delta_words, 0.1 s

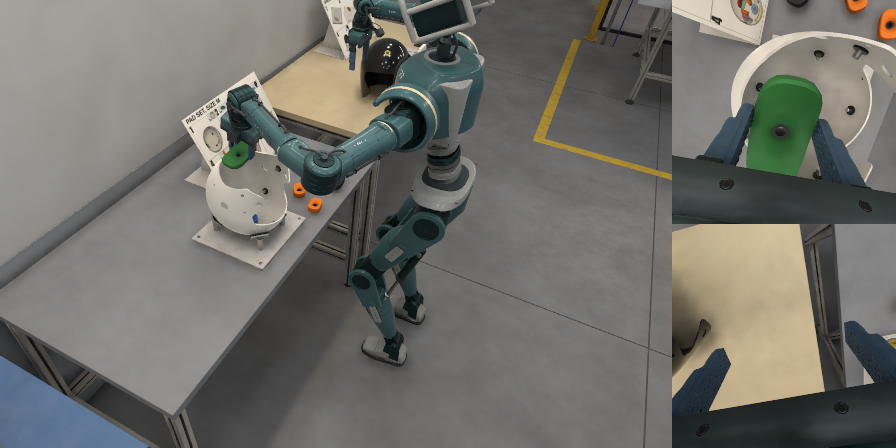R 125 834 1833, 0 100 0, -45 0 -90, 110. L -235 829 1206, -13 94 31, 87 26 -43, 57. Base. Camera 1151, 3 68 74, 100 -4 0

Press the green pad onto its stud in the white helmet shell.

R right 0 L down 7 away 2 tipaway 0 close 10
